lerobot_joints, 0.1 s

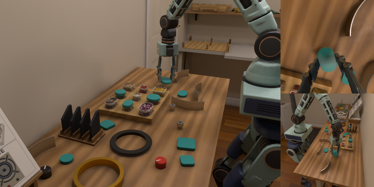R joints 6 32 -16 112 14 38 26, 462 -149 57, 1 0 -100, -84 -54 -1, 52. Torso joints 406. Base. Camera 149 1008 496, 33 -85 -41, -93 -37 0
{"j1.pos": 5.9, "j2.pos": 31.5, "j3.pos": -16.2, "j4.pos": 111.6, "j5.pos": 13.9, "j6.pos": 38.2, "j7.pos": 26.3, "grip.pos": 38, "t1.pos": 405.5, "forward.pos": 0.0, "left.pos": 0.0, "turn_left.pos": 0.0}

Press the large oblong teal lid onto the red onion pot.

{"j1.pos": 2.1, "j2.pos": 27.6, "j3.pos": -18.1, "j4.pos": 111.6, "j5.pos": 12.0, "j6.pos": 42.5, "j7.pos": 31.4, "grip.pos": 31, "t1.pos": 405.5, "forward.pos": -0.1, "left.pos": 0.0, "turn_left.pos": 0.0}
